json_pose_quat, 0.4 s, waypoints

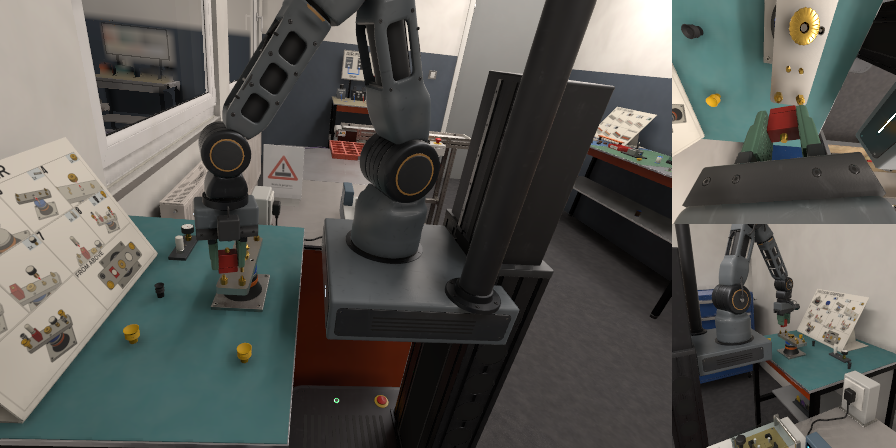R 353 101 141, 1 1 -100, -96 -29 -1, 31. Base. Camera 234 634 480, -10 -89 -44, -99 6 10
{"arm": {"position": [0.353, 0.101, 0.141], "rotation": [0.005, -0.804, 0.595, 0.000], "gripper": 0.031}, "base": [0.000, 0.000, 0.000]}

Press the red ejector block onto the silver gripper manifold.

{"arm": {"position": [0.344, 0.056, 0.129], "rotation": [0.002, -0.697, 0.717, -0.001], "gripper": 0.000}}
